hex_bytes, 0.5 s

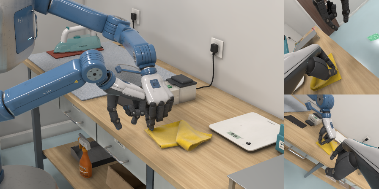R -41 722 1458, 4 100 4, 83 -6 55, 22, tips 21 36 177, 22 97 178, 9 62 106, -14 57 94, -31 56 85. L 52 818 1627, 0 100 -1, -41 1 91, 0, tips 22 -53 177, 24 -73 178, 10 -64 89, -14 -61 80, -31 -59 72. Camera 861, 1 39 92, 100 -2 0

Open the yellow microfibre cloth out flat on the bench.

8B28FD85C800800800D668008008008008008008008008008008008008008008006BC72C62497790971AFFF800800800800800800800800800800800800800800800
